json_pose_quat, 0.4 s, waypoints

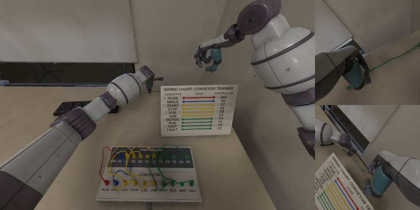R 751 -228 352, 1 0 -100, 89 45 0, 12, tips 24 35 134, 26 82 136, 9 54 93. L 969 63 39, 0 1 -100, -99 -12 0, 0, tips 24 -49 134, 28 -65 136, 9 -54 80. Base. Head 0 45. Camera 225 0 629, 71 0 -71, 0 -100 0
{"right": {"position": [0.751, -0.228, 0.352], "rotation": [0.003, 0.523, 0.852, 0.000], "gripper": 0.012, "thumb": [0.024, 0.035, 0.134], "index": [0.026, 0.082, 0.136], "middle": [0.009, 0.054, 0.093]}, "left": {"position": [0.969, 0.063, 0.039], "rotation": [0.002, -0.749, 0.663, 0.002], "gripper": 0.000, "thumb": [0.024, -0.049, 0.134], "index": [0.028, -0.065, 0.136], "middle": [0.009, -0.054, 0.080]}, "base": [0.000, 0.000, 0.000], "head": [-0.001, 0.787]}

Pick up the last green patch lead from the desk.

{"right": {"position": [0.751, -0.228, 0.351], "rotation": [-0.003, 0.520, 0.854, 0.002], "gripper": 0.013, "thumb": [0.024, 0.035, 0.133], "middle": [0.009, 0.054, 0.092]}, "left": {"position": [0.969, 0.062, 0.122], "rotation": [-0.001, -0.720, 0.694, 0.000], "thumb": [0.025, -0.054, 0.131], "index": [0.029, -0.061, 0.133], "middle": [0.009, -0.056, 0.078]}, "base": [-0.001, 0.000, 0.000]}
